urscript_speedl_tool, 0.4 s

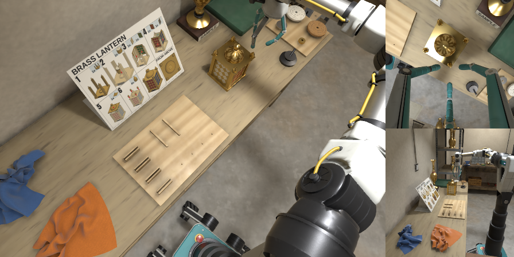R 322 782 682, -1 100 0, 68 1 73, 56, tips 0 -35 200, 30 17 200, -30 17 200. Base. Camera 1808, 8 93 37, 100 -9 0

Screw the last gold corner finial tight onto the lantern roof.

speedl(in_tool([0.000, 0.001, -0.030, 0.00, 0.00, 0.00]), a=5)
rq_move(122)
set_thumb([0.000, -0.031, 0.000])
set_index([0.025, 0.015, 0.000])
set_middle([-0.024, 0.015, 0.000])
set_base([0.000, 0.000, 0.000])
